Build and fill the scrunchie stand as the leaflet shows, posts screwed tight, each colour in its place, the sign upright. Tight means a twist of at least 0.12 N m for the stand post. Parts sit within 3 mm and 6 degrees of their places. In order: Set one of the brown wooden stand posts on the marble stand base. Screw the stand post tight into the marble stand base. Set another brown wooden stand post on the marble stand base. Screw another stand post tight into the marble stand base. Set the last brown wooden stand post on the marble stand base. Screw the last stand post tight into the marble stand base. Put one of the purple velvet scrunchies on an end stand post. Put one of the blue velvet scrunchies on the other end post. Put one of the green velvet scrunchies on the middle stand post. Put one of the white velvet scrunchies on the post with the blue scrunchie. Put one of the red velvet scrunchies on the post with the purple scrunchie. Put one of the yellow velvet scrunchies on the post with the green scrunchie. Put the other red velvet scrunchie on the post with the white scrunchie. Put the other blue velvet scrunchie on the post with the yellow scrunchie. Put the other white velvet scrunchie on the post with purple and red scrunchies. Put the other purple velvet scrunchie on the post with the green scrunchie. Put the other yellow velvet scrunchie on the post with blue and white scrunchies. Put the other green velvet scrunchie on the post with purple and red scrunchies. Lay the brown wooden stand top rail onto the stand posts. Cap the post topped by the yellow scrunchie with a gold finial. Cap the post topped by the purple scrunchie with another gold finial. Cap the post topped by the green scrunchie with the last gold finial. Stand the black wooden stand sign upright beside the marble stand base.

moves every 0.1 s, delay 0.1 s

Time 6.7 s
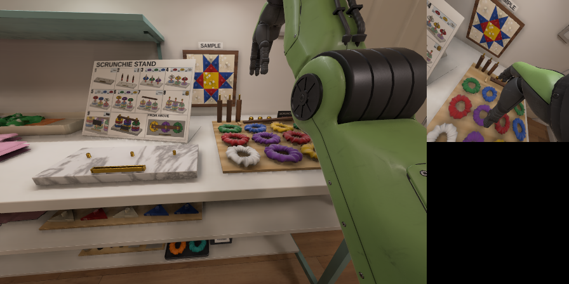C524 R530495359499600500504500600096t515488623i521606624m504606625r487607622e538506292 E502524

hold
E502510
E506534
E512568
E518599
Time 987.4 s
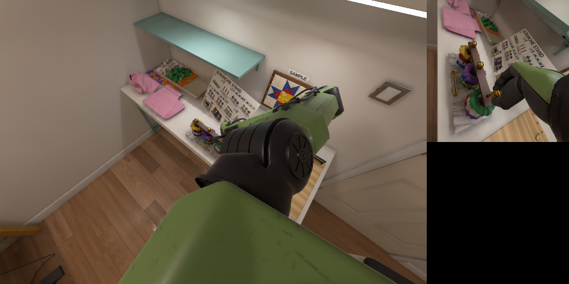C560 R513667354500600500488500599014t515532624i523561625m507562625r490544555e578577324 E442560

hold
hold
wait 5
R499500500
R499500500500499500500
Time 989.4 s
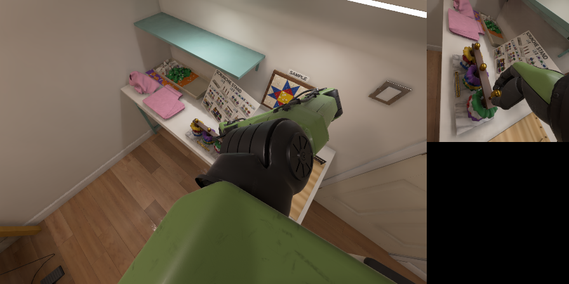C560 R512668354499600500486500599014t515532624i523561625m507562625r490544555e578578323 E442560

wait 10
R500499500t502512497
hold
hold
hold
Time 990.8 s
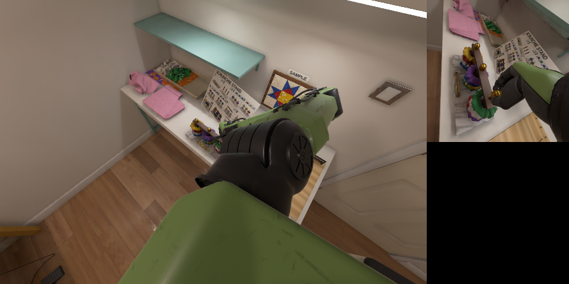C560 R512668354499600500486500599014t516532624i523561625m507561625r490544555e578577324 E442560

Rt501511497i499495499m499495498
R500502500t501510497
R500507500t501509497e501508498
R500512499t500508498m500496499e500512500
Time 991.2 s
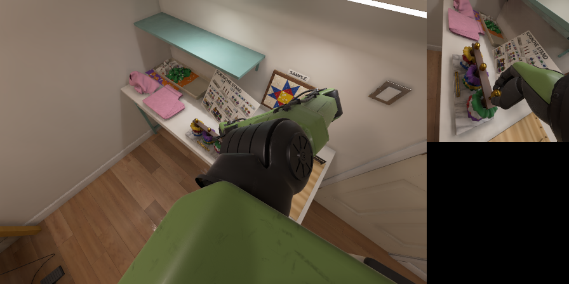C560 R512669354499600500486500599014t516532624i523562625m506561625r490544555e578579323 E442560

R500513500i500495498e499512502
R499508500t500507498
Ri500496499m500497499
hold
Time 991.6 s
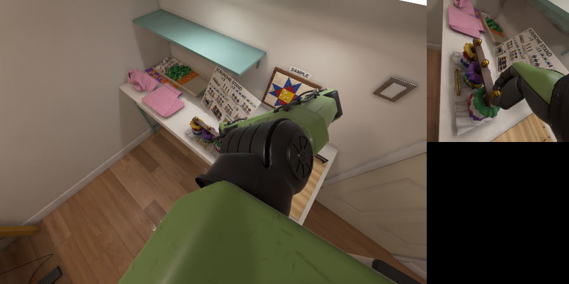C560 R512669354499600500486500599015t516532624i524561625m506561625r490544555e578579322 E442560

hold
hold
R500502500e499500504
R500507500e499505504
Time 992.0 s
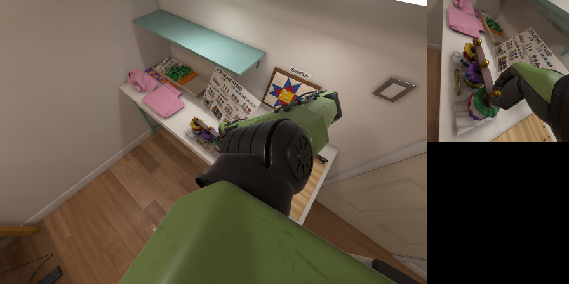C560 R512668354499600500486500599015t516532624i524562625m506562625r490544555e578579323 E442560

R500511499e499510502
R500508499
hold
Rt501510497i499495498m500494497r500499501
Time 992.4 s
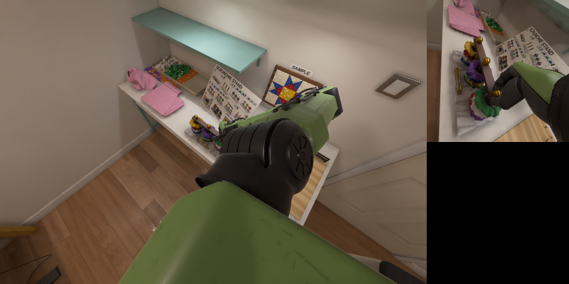C560 R512667354499600501486499599015t515532624i524562625m506562625r490544555e578577324 E442560

Rt501511497m500494498
hold
Rt501514496i499494498m500493497
R500503500t501515495i499493498m500492497r500501499
R500501500i499492498
R500500500m499491497
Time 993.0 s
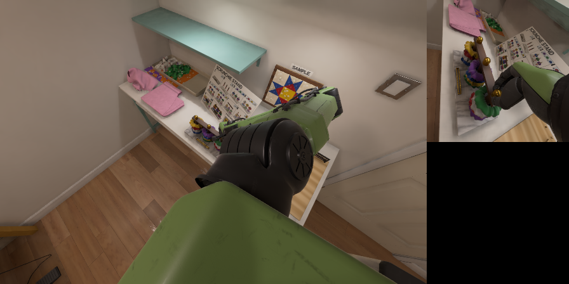C560 R512667354499600500486500599014t515533624i524562625m507562625r490543556e578577324 E442560

hold
Rt501514496i498493498m499492497
Rt501511497i499495499m500493498
hold
Rt501510497m500494497
Rt501507498i499497499m500496498
Rt500502500i500499500m500499500
Rt500499500i500501500m500501500
Rt500498500i500503500m500502500
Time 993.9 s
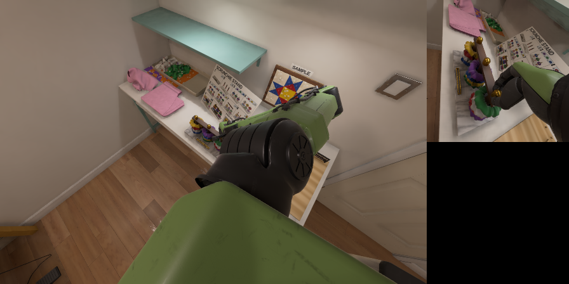C560 R512667354499600500486500599017t515531624i524562625m506563625r490544555e578577324 E442560

Rt500497500i500504500m500504500
Rt500495500i500506500m500506500r500499501
Rt500493500i500509500m500509500r500498505
Ri500509500m500509500
Ri500507500r500499505
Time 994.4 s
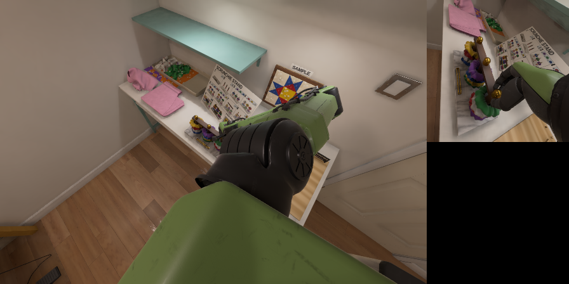C560 R512667354499600500486500599029t515525624i524569625m506570625r490542558e578577324 E442560

Ri500505500m500501500r500499505
Rm500498500r500499505
Ri500502500r500499504
Ri500500501
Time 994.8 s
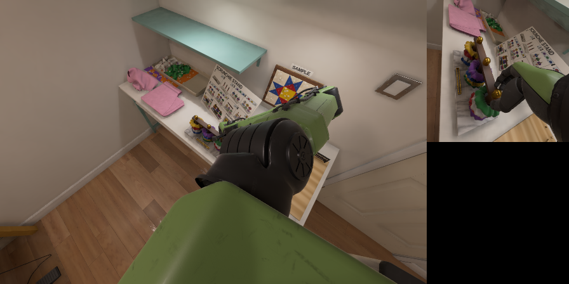C560 R512667354499600500486500599035t515523624i524574625m506572625r490541564e578577324 E442560

Ri500499501
Ri500498500
R500500500i500498500e501501496
R500494500i500498500e501496496
R500485500i500498500e501487498
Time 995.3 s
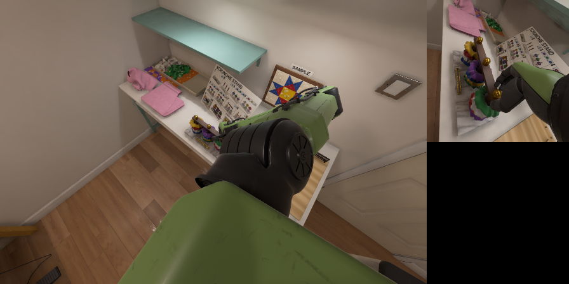C560 R512668354499600500486500599034t515523624i524573625m506572625r490540566e578577323 E442560

R500479499e500479500
R500478499e500478500
R500481500e501483498
R500489500
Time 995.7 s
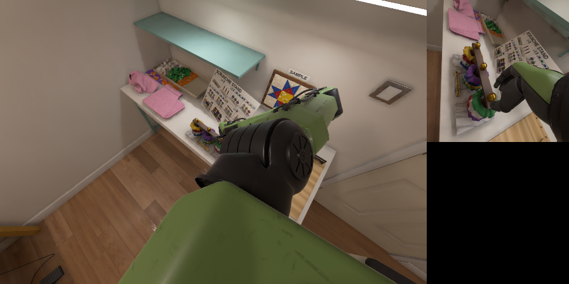C560 R512668354499600500486500599034t515523624i524571625m506572625r490540566e578577324 E442560

hold
hold
hold
hold
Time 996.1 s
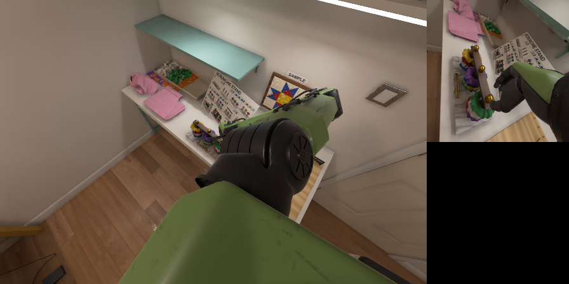C560 R512668354499600500486500599034t515523624i524571625m506572625r490540566e578578324 E442560

B500500499
B500500492
B500500479
R501500500 B500500463
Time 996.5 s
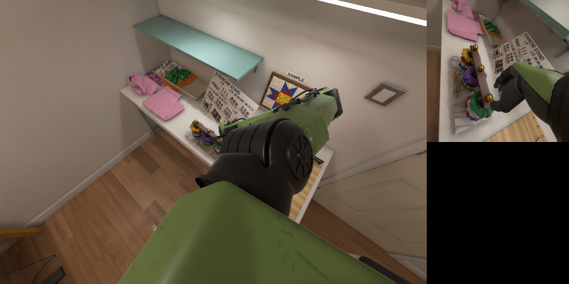C560 R512668354499600500486500599034t515523624i524571625m506572625r490540566e578577324 E442560

B500500450
B500500440
R501500500 B500500432
B500500426
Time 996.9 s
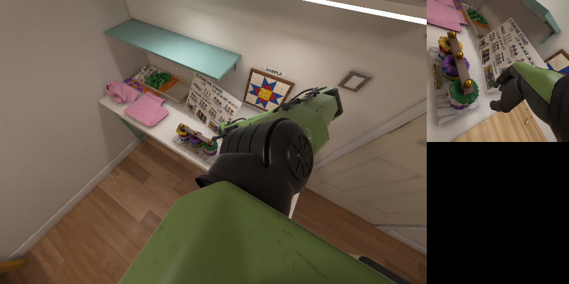C560 R513668354499600500486500599034t515523624i524571625m506572625r490540566e578577324 E442560

B500500424
R500499500 B500500425
B500500430
B500500436
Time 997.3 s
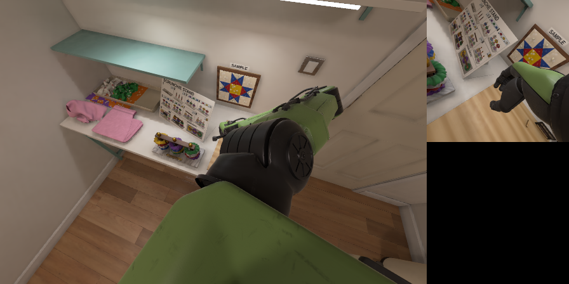C560 R513668354499600500486500599034t515523624i524571625m506572625r490540566e578577324 E442560

B500500446
B500500457
B500500471
R498500500 B500500486
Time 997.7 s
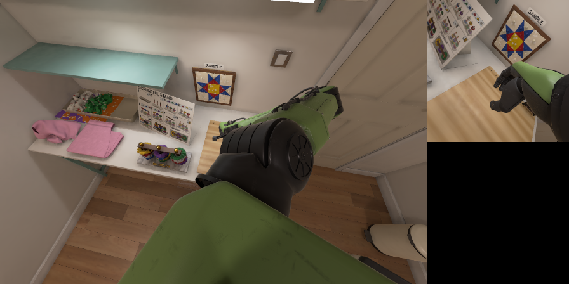C560 R513668354499600500486500599034t515523624i524571625m506572625r490540566e577577324 E442560

hold
hold
R499500499
hold
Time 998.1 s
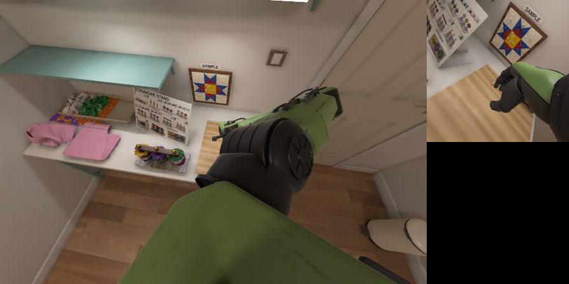C560 R512668354499600500486500599034t515523624i524571625m506572625r490540566e578577324 E442560

hold
hold
Rm500499500
Rt500494501i499507501m500493497
Rt500483502i497519502m499482484
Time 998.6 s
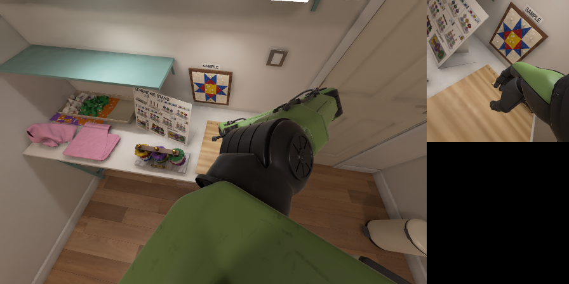C560 R512668354499600500486500599034t515522624i524572626m506570625r490540566e578578323 E442560

Rt500472501i496529500m500473464
Rt501471498i495527497m500481461
Rt500480497i494516496m501491468
Rm501498486
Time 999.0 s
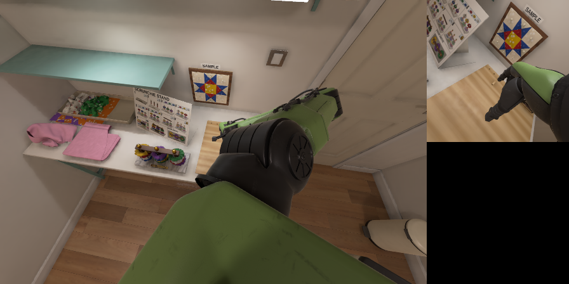C560 R512668354499600500486500599068t515491624i518603625m506544583r490540566e578578323 E442560

Rm501498493
Ri499501500m500500496
hold
hold
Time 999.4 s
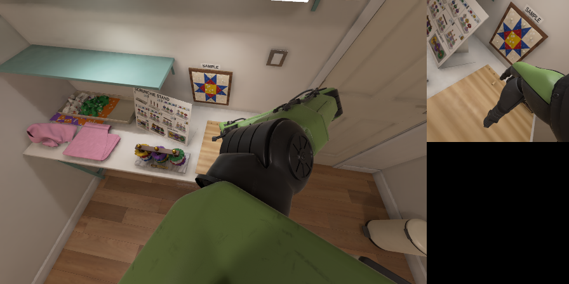C560 R512668354499600500486500599072t515488623i515606624m506543575r490540566e578578323 E442560

hold
R501501502500498499500
R503503504500497499500
R505506507499495499500
R507507510499492498500
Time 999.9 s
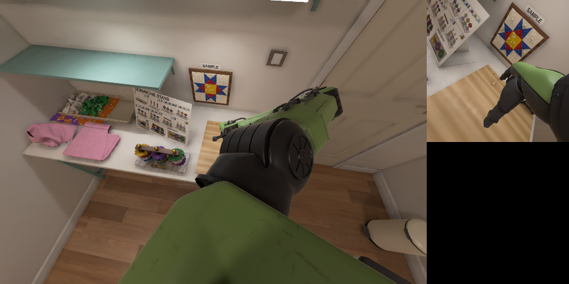C560 R513669355500600500483500599072t515488623i515606624m506544575r490540566e578576325 E442560

R509509513499489497500
R511511516499487497500
R515513519498486497500
R518513521498484498500
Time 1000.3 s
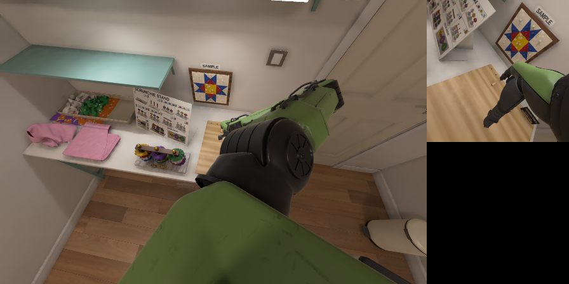C560 R518673361504600499467503594072t515488623i515606624m506544575r490540566e576572328 E442560

R520511522497483498500
R522509522497483499500
R523506523497483500500
R525503523498483500500
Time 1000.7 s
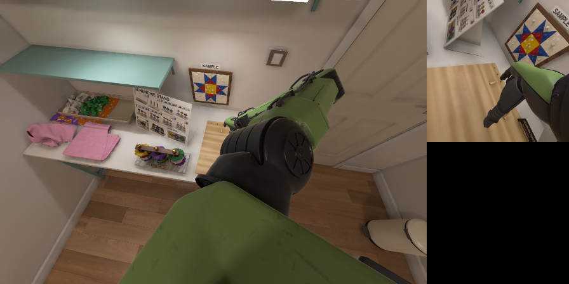C560 R527678370507600496445507583072t515488623i515606624m506544575r490540566e574568331 E442560

R528500522498483500500
R531496521499483501500
R533493521500483502500
R535489519501484502500
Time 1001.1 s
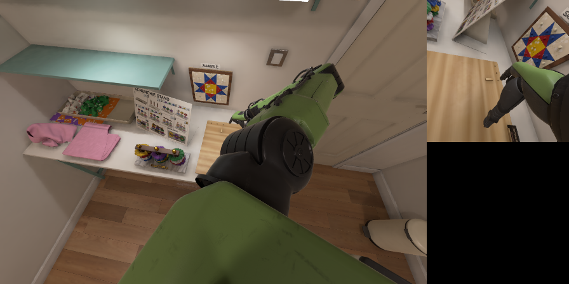C560 R539677380507600495425508566072t515488623i515606624m506544575r490540566e574567332 E442560

R535487517503484501500
R535485516505484501500
R536484516507484501500
R536482515508485500500
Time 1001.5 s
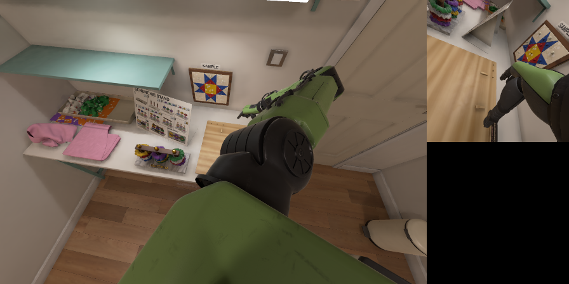C560 R555671388505600502412504547072t515488623i515606624m506544575r490540566e574569331 E442560

R535482514509486500500
R533483513511487499500
R530486510511489498500
R526488508511491498500
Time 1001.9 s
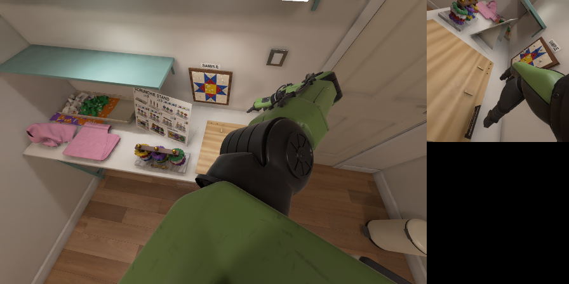C560 R569664394504598518404499528072t515488623i515606624m506544575r490540566e575571330 E442560

R520490506509493498500
R516492505508495498500
R512494504506497498500
R507495503504498498500
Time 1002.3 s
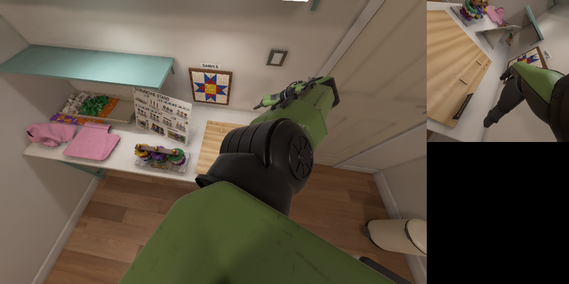C560 R578660397504595530402499518072t515488623i515606624m506544575r490540566e575574329 E442560

R503497501
R501499500
hold
hold
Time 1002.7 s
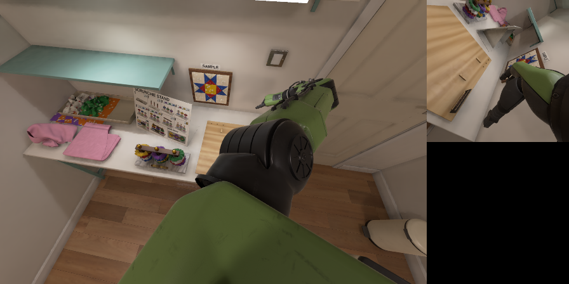C560 R579660398505594533401500517072t515488623i515606624m506544575r490540566e575574329 E442560

hold
hold
R501500499
hold
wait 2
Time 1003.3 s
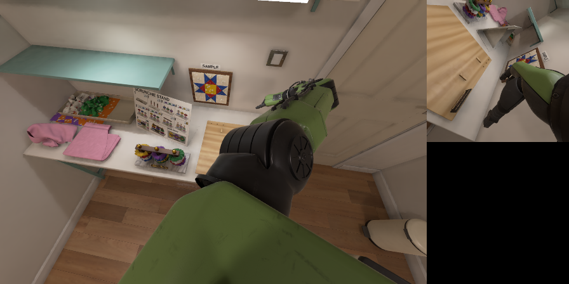C560 R580660398505594533401500517072t515488623i515606624m506544575r490540566e575574329 E442560

R500501500e500503501
R500506500e500508501
R500513500e500514500
R500520500e500519500
R500525501e500523499
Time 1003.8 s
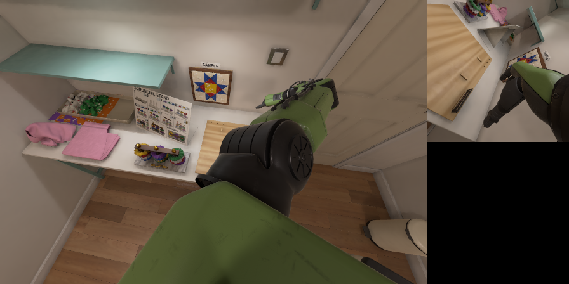C560 R580659398505594533401500517072t515488623i515606624m506544575r490540566e575575329 E442560

R500528501e501525499
R500527500e500524499
R500523500e500523500
R500522501e500522500
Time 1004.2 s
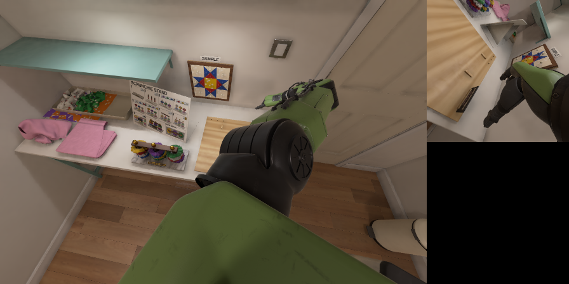C560 R580661397506594533401500517072t515488623i515606624m506544575r490540566e575576328 E442560

R500523501e500523500
R500524501e500523499
R500523501e500523500
R500523500e500523500
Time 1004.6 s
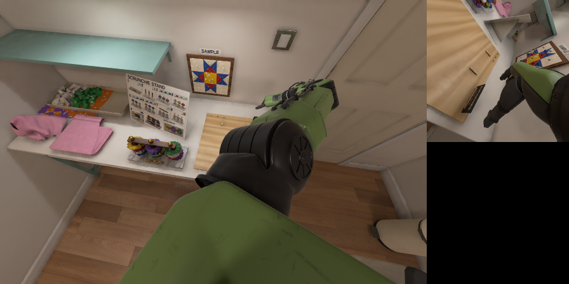C560 R580660398506594533401500517072t515488623i515606624m506544575r490540566e575576328 E442560

R500520500e500522501
R501514501e499518501
R501506501
hold
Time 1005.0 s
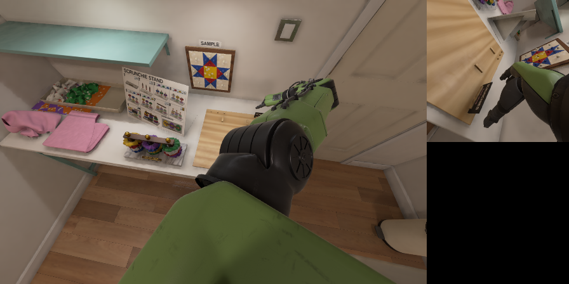C560 R580659398505594533401500517072t515488623i515606624m506544575r490540566e575574329 E442560

hold
hold
hold
hold
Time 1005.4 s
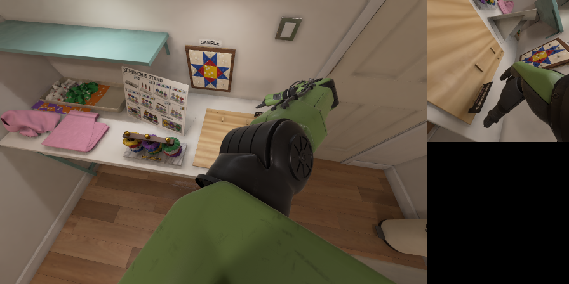C560 R580659398505594533401500517072t515488623i515606624m506544575r490540566e575574329 E442560

hold
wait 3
R499501500
R498501500
R497500501
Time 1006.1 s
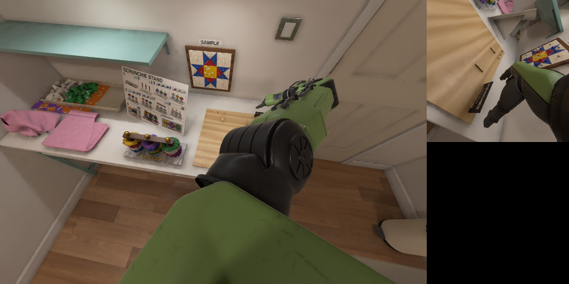C560 R579659398505594533401500517072t515488623i515606624m506544575r490540566e575574329 E442560

R496500501
R496501500
hold
R499500500
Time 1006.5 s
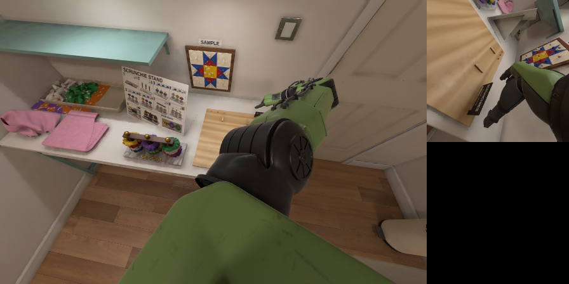C560 R578660398505594533401500517072t515488623i515606624m506544575r490540566e575574329 E442560

hold
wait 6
R500502499
R500508499e500509500
R500517500e500517500
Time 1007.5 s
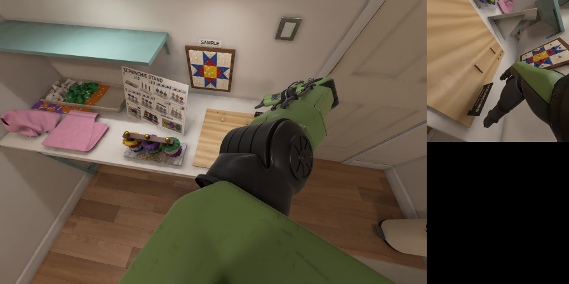C560 R578660398505594533401500517072t515488623i515606624m506544575r490540566e575574329 E442560

R500522501e500523500
R500522501e500523500
R500517500e500519500
R500509500
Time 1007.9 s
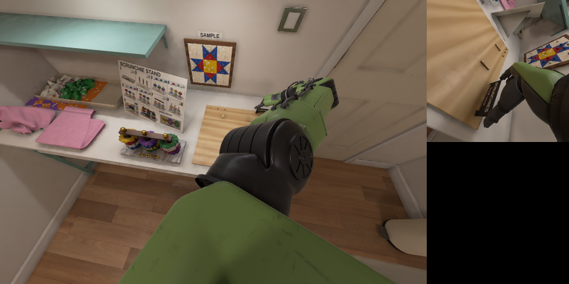C560 R578660398505594533401500517072t515488623i515606624m506544575r490540566e575574329 E442560

hold
hold
R500500499
hold
hold
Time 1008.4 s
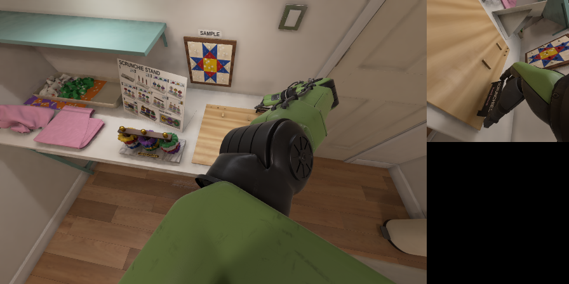C560 R578660398505594533401500517072t515488623i515606624m506544575r490540566e575574329 E442560

R500499500
R500498501
R500497502
hold
R500499501
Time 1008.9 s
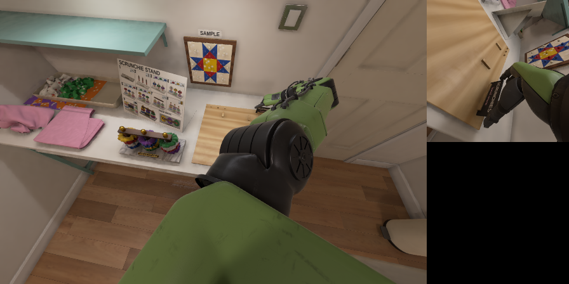C560 R578659399505594533401500517072t515488623i515606624m506544575r490540566e574574329 E442560

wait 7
Rt500502501i500498501
Ri500497501
Rt500509503i500491503m500500498r500500499
Rt500516504i500485504m500500497r500500497
Rt500519504i500484504m500500497
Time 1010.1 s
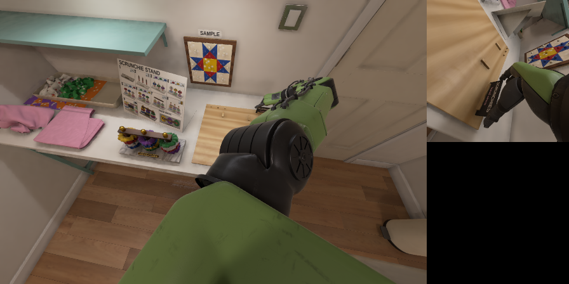C560 R578659399505594533401500517069t515489623i515603625m506544574r490540565e575574329 E442560

R501500500t500520504i500483504m500500497r500500497
Rt498516503i499486503m500500497r500500497
Rt499506501i499494501m500500497
Rt499498500i499500500m500500497r500500497
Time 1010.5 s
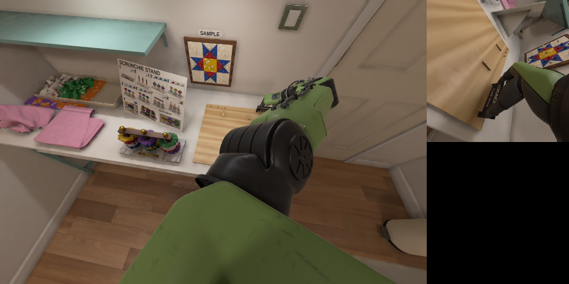C560 R578659399505594533401500517047t516506627i516591628m506544570r490540561e575574329 E442560

Rt499496500i500501500m500500497
Rt499495499i500503499m500500499r500500499
Rt499490498i500509498m500500503r500500503
Rt499486497i500513497m500500506r500499506
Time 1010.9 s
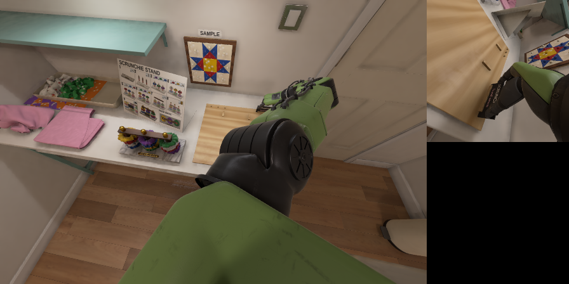C560 R578659399505594533401500517050t516502627i516591628m506544567r490540559e574574329 E442560

Rt499487497i499514496m500500506
Ri499511496m500500504r500500504
Rm500500502
Ri500503499
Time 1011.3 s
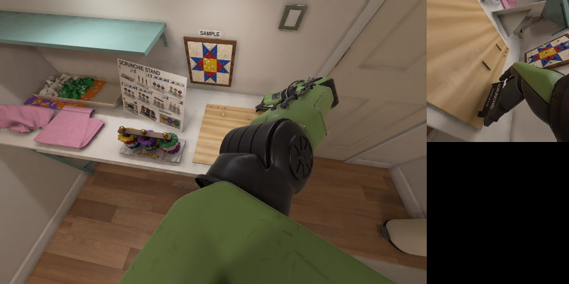C560 R578659399505594533401500517070t515489623i515603624m506544573r490540565e574574329 E442560

hold
hold
hold
hold
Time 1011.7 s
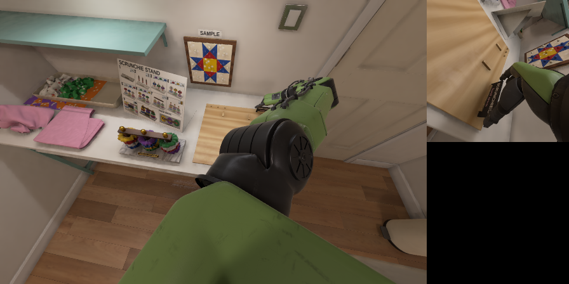C560 R578659399505594533401500517072t515488623i515605624m506544574r490540566e574574329 E442560

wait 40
R500499500
R500494500e500496501
R500487500e500488501
R499479500e500481500
R499474499e500477501
